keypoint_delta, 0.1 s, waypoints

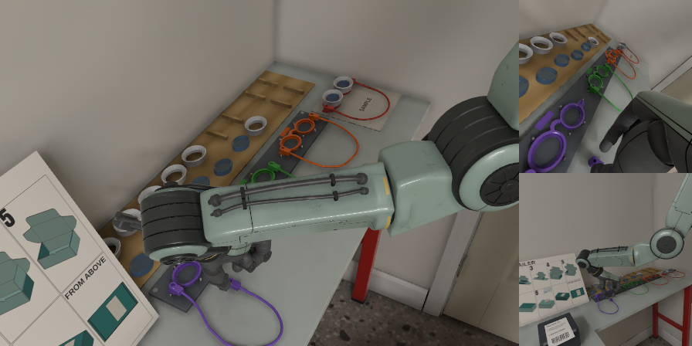R -44 643 500, 0 100 0, 52 0 86, 8, tips 19 36 148, 21 75 150, 8 52 90, -13 48 79. Base. Camera 1428, 0 66 75, 100 0 0

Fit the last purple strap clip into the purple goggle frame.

R500504499498501496503501504t500500500i500500500m500500499r500500500 B500500500
